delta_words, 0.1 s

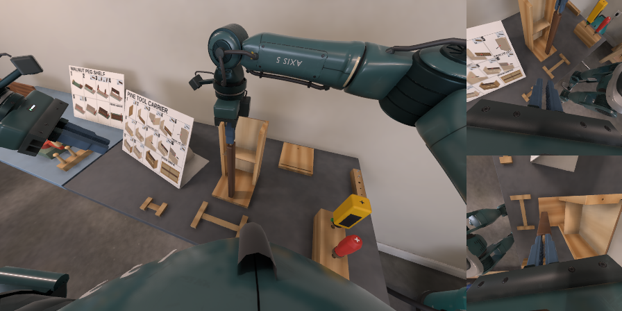R -7 284 346, 0 100 0, 19 0 98, 6. L -281 235 261, 59 77 22, 33 2 -95, 9. Base. Head 6 46. Camera 592, 0 72 70, 100 0 0

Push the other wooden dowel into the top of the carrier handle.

R right 1 down 10 tipaway 0 close 6 L away 1 tipaway 0 open 1 B500500500 E500500
